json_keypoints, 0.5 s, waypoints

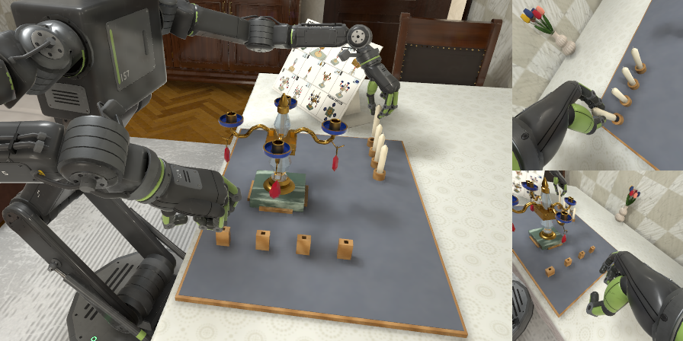R 410 -345 217, -8 26 -96, 83 56 9, 26, tips 16 18 106, 16 75 107, 6 43 74, -10 40 66, -22 39 60. L 650 366 122, 0 0 -100, -90 44 0, 9, tips 15 -33 124, 24 -58 125, 6 -57 125, -10 -42 56, -22 -42 51. Base. Camera 624 -777 616, -24 80 -54, 95 30 1
{"right": {"points": [419.0, -376.4, 332.5, 390.8, -357.7, 215.1, 428.7, -332.1, 219.1], "thumb": [16.3, 18.3, 106.3], "index": [16.3, 75.1, 107.4], "middle": [6.3, 43.5, 73.9], "ring": [-9.6, 40.2, 65.9], "little": [-21.5, 39.1, 59.7]}, "left": {"points": [649.6, 366.1, 242.4, 636.9, 372.7, 122.4, 663.2, 359.9, 122.5], "thumb": [15.3, -33.1, 124.3], "index": [23.7, -57.5, 125.4], "middle": [6.3, -57.2, 125.2], "ring": [-10.4, -42.2, 56.0], "little": [-21.9, -41.8, 50.8]}, "base": [0.0, 0.0, 0.000]}

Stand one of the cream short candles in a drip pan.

{"right": {"points": [418.9, -376.3, 332.6, 390.6, -357.7, 215.1, 428.8, -331.9, 219.1], "thumb": [16.3, 18.4, 106.3], "middle": [6.3, 43.4, 73.8], "ring": [-9.6, 40.3, 65.5], "little": [-21.4, 39.1, 59.8]}, "left": {"points": [647.9, 343.4, 345.3, 638.9, 347.9, 225.3, 656.8, 339.0, 225.2], "thumb": [15.7, -42.5, 121.8], "index": [22.5, -52.0, 123.6], "middle": [6.1, -53.4, 123.3], "ring": [-10.1, -42.1, 56.1], "little": [-21.3, -41.4, 51.0]}, "base": [0.0, 0.1, 0.000]}
